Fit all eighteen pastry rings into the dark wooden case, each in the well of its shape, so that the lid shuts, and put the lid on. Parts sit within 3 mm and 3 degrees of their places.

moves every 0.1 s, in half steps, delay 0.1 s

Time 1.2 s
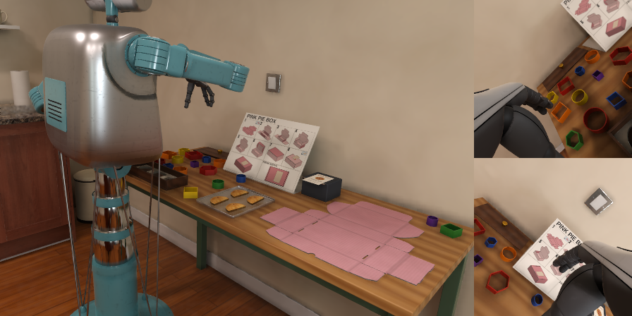C516 R463557644500600500574500568096t515488623i521606624m504606625e499523579 L386584688500600500426500432096t515512623i521394624m504394625e306558641

hold
Lm500502500
Li498500500m500519499
Li496500500m500544485
Li495500500m501554462
Lm502539457
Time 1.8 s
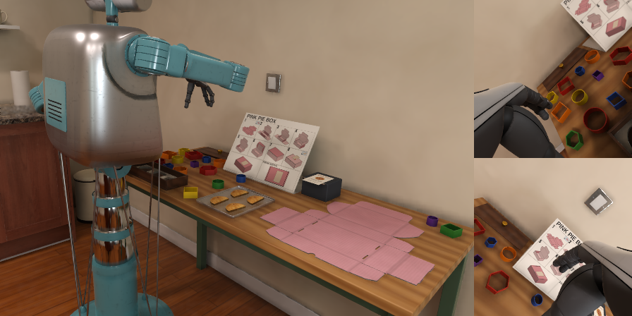C516 R463557644500600500574500568096t515488623i521606624m504606625e499523579 L386584688500600500426500432085t515512623i518395624m504430616e306558641

Li498500500m502516470
Lm501504488
Lm500501494
Lm500500496
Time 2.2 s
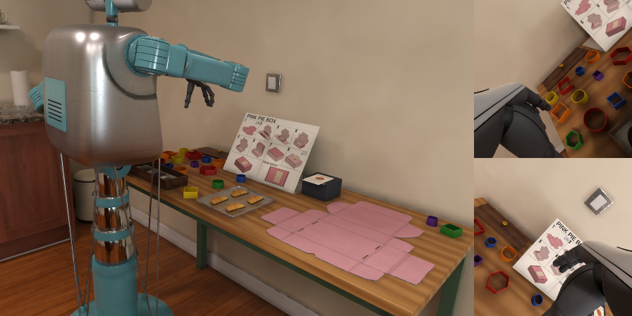C516 R463557644500600500574500568096t515488623i521606624m504606625e499523579 L386584688500600500426500432071t515512623i516395624m506456579e306558641

Rm500498500 Lm500500497
Ri498500500m500481499
Ri496500500m500456485
Ri495500500m501446462
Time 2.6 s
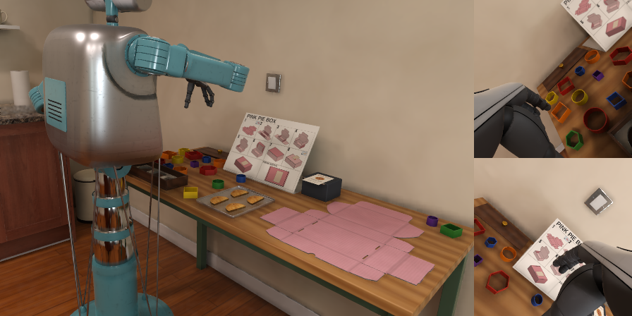C516 R463557644500600500574500568096t515488623i520606624m504592625e499523579 L386584688500600500426500432072t515512623i515394624m506456575e306558641

Rm502461457
Ri498500500m502484470
Rm501496488
Rm500499494
